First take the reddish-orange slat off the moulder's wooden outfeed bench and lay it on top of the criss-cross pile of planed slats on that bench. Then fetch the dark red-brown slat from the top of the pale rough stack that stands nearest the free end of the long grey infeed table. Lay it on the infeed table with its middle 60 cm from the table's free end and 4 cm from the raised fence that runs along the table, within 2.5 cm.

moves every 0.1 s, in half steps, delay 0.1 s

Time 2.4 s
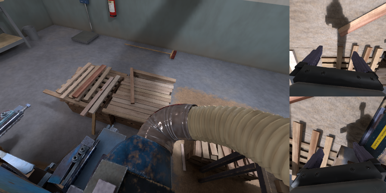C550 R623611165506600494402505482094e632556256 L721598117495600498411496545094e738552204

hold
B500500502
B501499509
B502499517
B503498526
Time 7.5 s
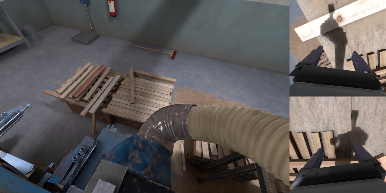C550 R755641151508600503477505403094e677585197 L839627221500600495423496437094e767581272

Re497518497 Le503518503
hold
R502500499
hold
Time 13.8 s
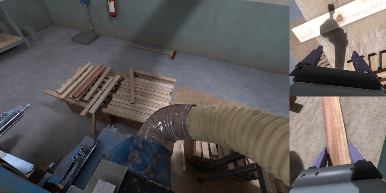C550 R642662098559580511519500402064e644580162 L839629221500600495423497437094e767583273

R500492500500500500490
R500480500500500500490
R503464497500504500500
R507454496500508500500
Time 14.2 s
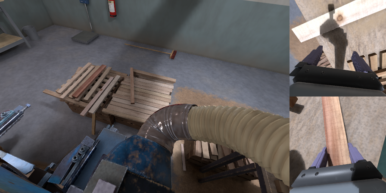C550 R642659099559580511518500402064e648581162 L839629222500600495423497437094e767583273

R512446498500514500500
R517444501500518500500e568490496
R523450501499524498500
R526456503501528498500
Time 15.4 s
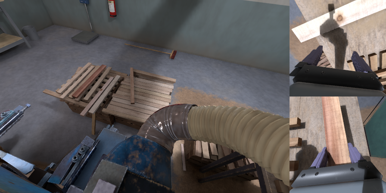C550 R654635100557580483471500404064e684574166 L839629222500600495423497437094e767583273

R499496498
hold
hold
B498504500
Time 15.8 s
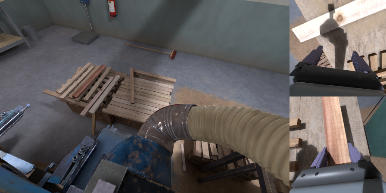C550 R654635100557580483471500404064e684574166 L839629222500600495423497437094e767583273

B495510501
B491518502
B487525503
B483532504
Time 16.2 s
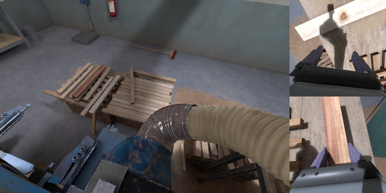C550 R657635107557580483472500404064e687574174 L842629230500600495423497436094e769583281

B480539505
B478544506
B476549506
B473553506
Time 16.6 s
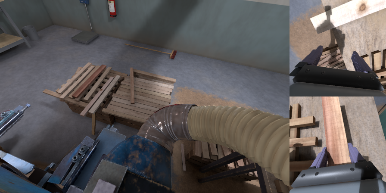C550 R666635127558580484474500404064e694574194 L848629253500600495424497435094e775583302

B471556507
B469559508
B469561508
B469562507
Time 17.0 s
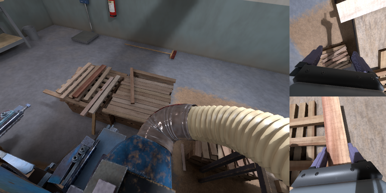C550 R677635155558580486476500403064e704574222 L857629285500600495426497433094e782583332

B468562507
B468561508
B470559508
B471556507
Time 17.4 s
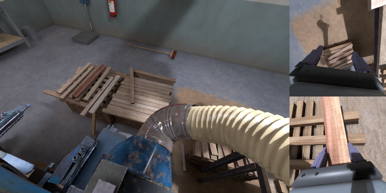C550 R687635181558580487478500403064e711574245 L864629314500600495427497432094e788583356

B473553506
B475549506
R498496499499500498500 B478543506
B481538505
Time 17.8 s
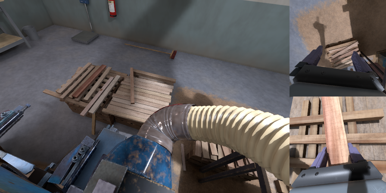C550 R696635208559580488480500402064e721573276 L871629345500600495429497430094e794583389

B484532504
B487526503
R499496496 B490518502
B494511501
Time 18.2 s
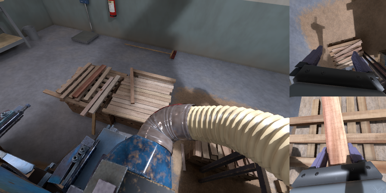C550 R700635220559580489481500402064e724573287 L873629358500600495429497429094e796583401

hold
hold
hold
hold
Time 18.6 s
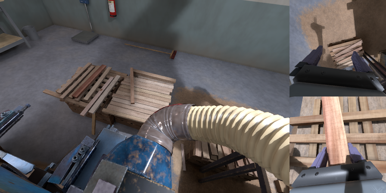C550 R701635221559580488481500402064e725573290 L874629360500600495429496429094e797583404

hold
hold
hold
R499506498500504500500
R501516498500508500500
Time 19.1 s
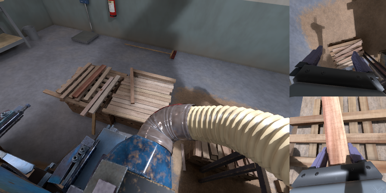C550 R701635221559580488481500402064e724574290 L874629360500600495429497429094e797583404

R503530497500514500500
R502538493499518498500
R501540496499516498500
R501534496500510500500
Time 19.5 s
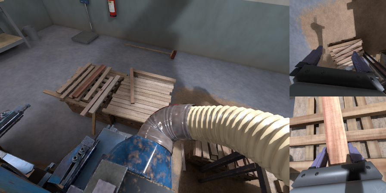C550 R701642220558580483471500404064e723576294 L874629360500600495429497429094e797583404

R501528498
R499522498
R498514499
R498506499
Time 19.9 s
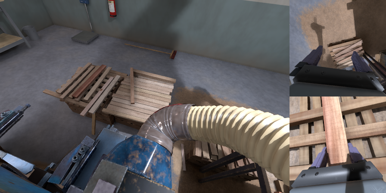C550 R702650220557580480467500406064e720580297 L874629360500600495429497429094e797583404

hold
R500500500500500500500
hold
hold
R502502499500500500530
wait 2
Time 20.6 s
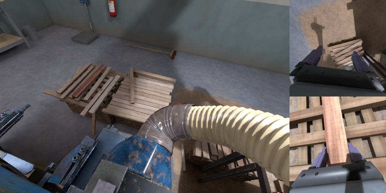C550 R701650220557580480466500406064e719580297 L874629360500600495429497429094e797583404

hold
R500502500
hold
hold
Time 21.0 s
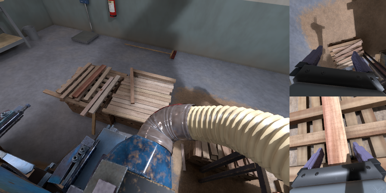C550 R702650220557580480466500406094e719580297 L874629360500600495429496429094e797583404

hold
hold
Re509498503
hold
Re515494508
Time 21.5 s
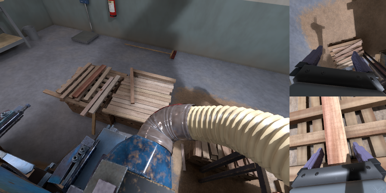C550 R702650220557580480466500406094e720580298 L874629360500600495429497429094e797583404

hold
hold
Re508498506
hold
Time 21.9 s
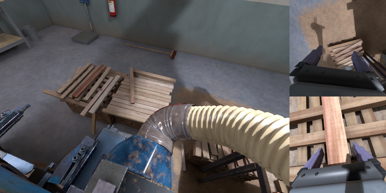C550 R701651220557580480466500406094e723579299 L873629360500600495429496429094e797583404

hold
hold
hold
Re497498490
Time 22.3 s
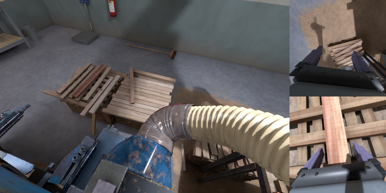C550 R702650220557580480466500406094e723579299 L874629360500600495429497429094e797583404

Re495498485
Re492496480
Re487496472
Re483494464
Re478492455
Re472490444
Re469486432
Re463482419
Re458476404
Re456472398
R500496500e457478407
R498486501e448480405
R500468500e434492415 Le501498502
R500434508499502502500e483476453
R515418516497506505500e542458493
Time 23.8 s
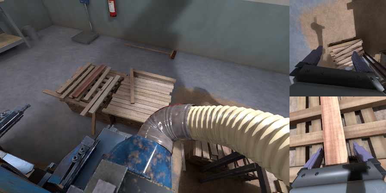C550 R701648218558579481467501405094e720578294 L873629360500600495429497429094e798583404

R537432524499508502500e507524571
R559454528499508498500e505528591 Le498504501
R572468530500510492500e502538581
R596464540496514489500e490532543
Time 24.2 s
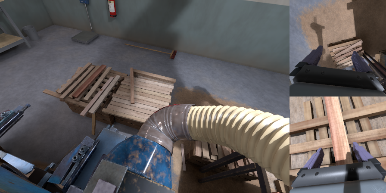C550 R707639221553582480463500407094e728577303 L874629360500600495429496429094e797583404

R637452557493522490500e543484537
R676458582494526494500
R691460598495526497500
R693462606502524499500e660356516
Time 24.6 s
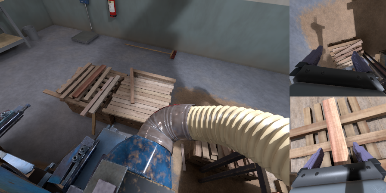C550 R712636219555578472457498410094e735573305 L873629360500600495429497429094e797583404

R678466604508518500500e659324493
R653474591512510498500e634304472
R615484561510508499500e586318467
R571494533504508501500e545368478
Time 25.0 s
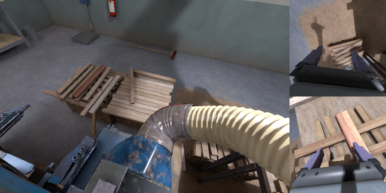C550 R740631234552578465445499416094e760537301 L874629360500600495429497429094e797583404

R544498520502506501500e520422490
R522498512e510462497
R509498503
hold
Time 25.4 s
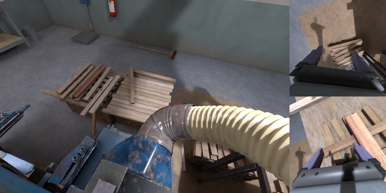C550 R748630237550579464442500418094e763526300 L874629360500600495429497429094e797583404

hold
hold
B499500501
B496500502
B491500505
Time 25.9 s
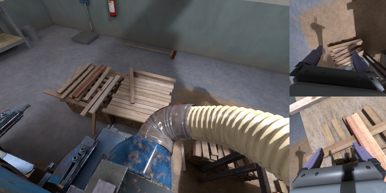C550 R748630238550579465443500418094e763526300 L873629361500600495430497429094e796583405

B485500507
B481500510
B477500512
B472500514
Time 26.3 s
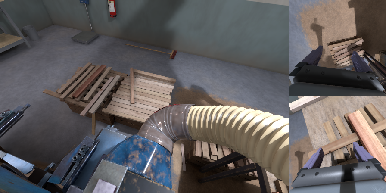C550 R746630244551579466445500416094e759526307 L868629370500600495432496427094e789583412

B467500516
B464499519
B460499521
B456500523
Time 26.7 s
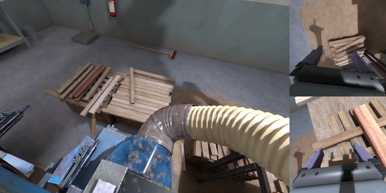C550 R741630255553579469450500414094e750526319 L855629388500600495436496423094e775583425

B452500524
B449499526
B446499528
B442499530
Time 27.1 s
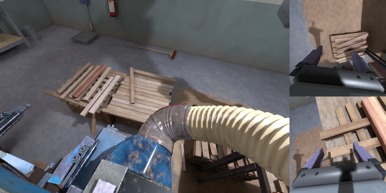C550 R733630271555579473457500410094e737526335 L836629413501600495442496419094e753583444

B439499531
B437498532
B435498534
B433498535
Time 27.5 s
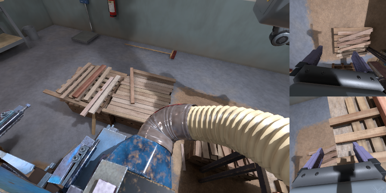C550 R721630289558579479466500406094e719526354 L810629441501600495451496413094e724583463

B431499536
B429499536
R500500500 B428498537
B427498538
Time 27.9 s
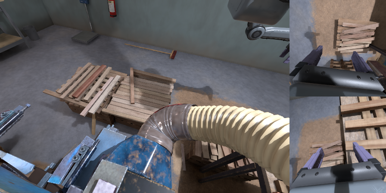C550 R706630309560579486477500403094e697526373 L777629470502600495461496408094e690583482

B426498538
B426498538
B426498538
B426498538
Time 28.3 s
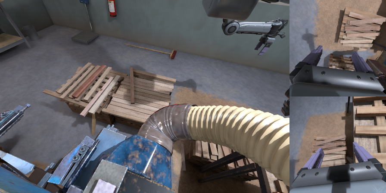C550 R688630328561579493488500401094e671526390 L740629496502600496472496404094e651583497

B427498538
B427498537
B428498537
B430499536
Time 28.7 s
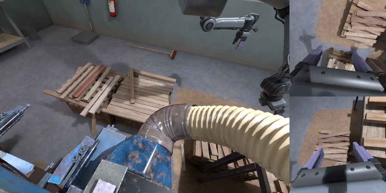C550 R668630344561579500500500400094e645526403 L700629516503600496483496402094e612583508

B432499535
B434499534
B436498533
B438498532
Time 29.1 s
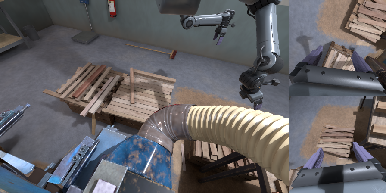C550 R648630356561579506510500401094e619526413 L662629531503600496493496400094e576583514

B441499531
B444499529
B447499527
B451499525
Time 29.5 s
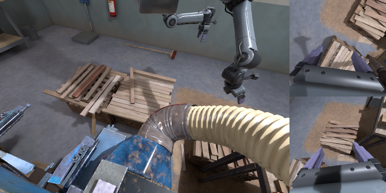C550 R631630365560579512519500402094e596526419 L629629541504600497502496400094e544583515

B454500523
B458500522
B462500520
B466500518
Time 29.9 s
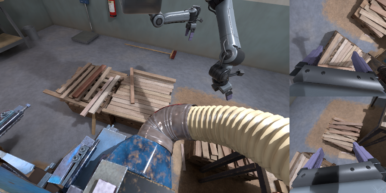C550 R617630371559579516526500403094e579526423 L603629546504600497509496400094e520583515

B470500515
B475500513
B480500510
B484500508
